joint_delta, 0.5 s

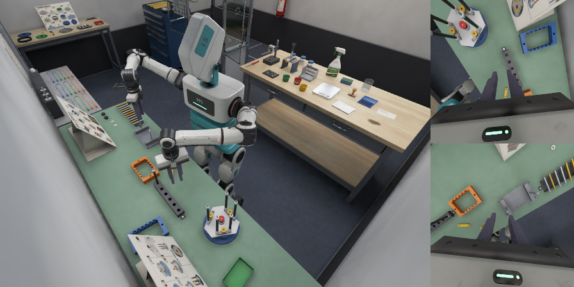R joints 139 65 -118 119 -65 96 101, 355 -295 1111, 0 0 -100, -77 -64 0, 37. L joints 116 33 -107 81 -69 92 -70, 521 200 1095, 0 1 -100, 91 -41 0, 28. Torso joints 398. Base. Camera 863 730 1935, -53 -46 -71, -65 76 0

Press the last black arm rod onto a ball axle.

R500501500501500499500500 L444313542418494470459500 B500500500
